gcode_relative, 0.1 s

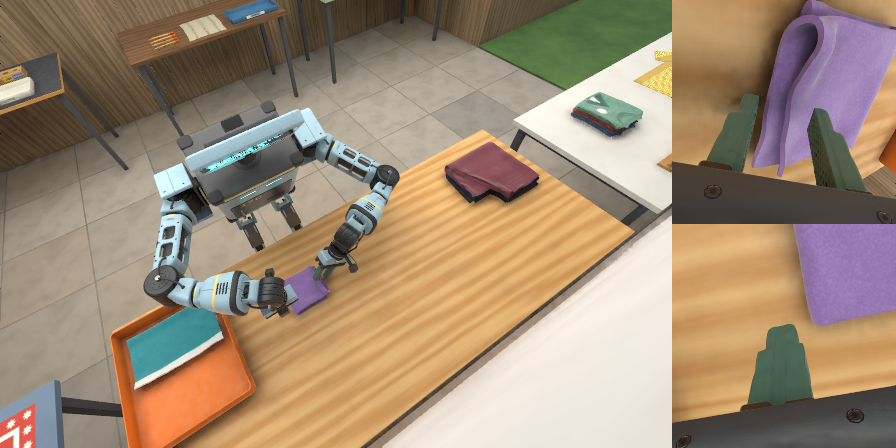R 540 -134 889, -15 0 -99, 0 100 0, 0. L 484 37 834, 0 -61 -79, 0 -79 61, 39. Base. Camera 969 -97 1874, -52 24 -82, 52 85 -8

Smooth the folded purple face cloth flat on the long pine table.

T2 G91 G1 X-0.1 Y-3.3 Z-1.5 A0.0 B0.0 C0.0 S31.9
